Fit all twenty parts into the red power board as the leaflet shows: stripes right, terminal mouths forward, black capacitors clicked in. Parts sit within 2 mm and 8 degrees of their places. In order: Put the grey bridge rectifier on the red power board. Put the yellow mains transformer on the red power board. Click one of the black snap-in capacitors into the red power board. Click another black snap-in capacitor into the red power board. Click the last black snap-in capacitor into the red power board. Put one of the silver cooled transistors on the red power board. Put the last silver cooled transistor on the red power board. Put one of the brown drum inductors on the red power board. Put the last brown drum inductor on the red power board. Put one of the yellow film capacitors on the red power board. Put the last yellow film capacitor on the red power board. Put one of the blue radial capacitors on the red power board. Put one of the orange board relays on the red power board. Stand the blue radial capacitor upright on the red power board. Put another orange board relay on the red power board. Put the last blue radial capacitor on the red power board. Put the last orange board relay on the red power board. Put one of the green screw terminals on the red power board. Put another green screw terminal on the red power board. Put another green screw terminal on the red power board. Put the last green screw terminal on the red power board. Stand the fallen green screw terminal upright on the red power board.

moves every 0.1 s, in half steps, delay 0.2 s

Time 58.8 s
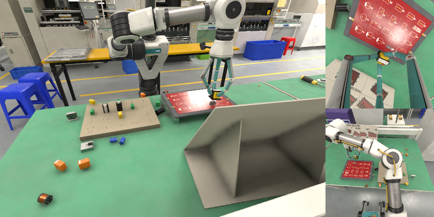C532 R554575401499600500597501524026t500487697i520510699m480510698e464517423

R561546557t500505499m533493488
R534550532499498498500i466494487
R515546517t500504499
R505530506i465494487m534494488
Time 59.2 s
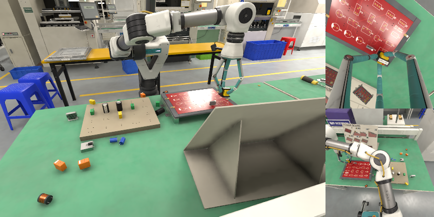C532 R568580414499600501597500526026t500486697i520510699m480511698e477518428

Rt500503499i466495487m533494488
Rm533495488
Ri466495488
hold
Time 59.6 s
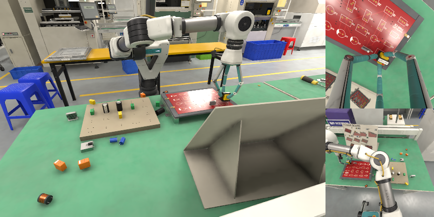C532 R569585415500600500596500527026t500486697i520510699m480511699e478521427

Rm534494488
R498498501502500496500
R493500500503502490500t500502500
R488504497504502485500m533494488
R484504495504502482500e446510470
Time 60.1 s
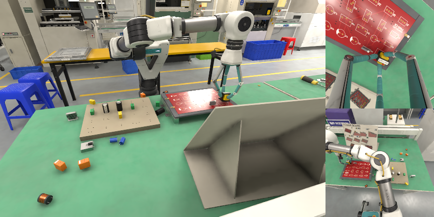C532 R569585415500600500596500527026t500486697i520510699m480511699e477522427

R486504495505502484500i468495488m532495488e452508475
R492504499t500501499i469496489m530495489e469506485
R497504502i471496490m529496490e491510491
R501504502t500499500i472496491m528496491
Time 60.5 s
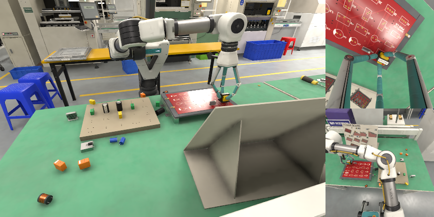C532 R568586414509600503596491526026t500486697i520510699m480511699e469522423

R502504503t500503500i467494488m533493488
R501506502t500504499i464492486m536491486
R501506504i464493486m536492486
R500508503t500502499i467495488m533494488
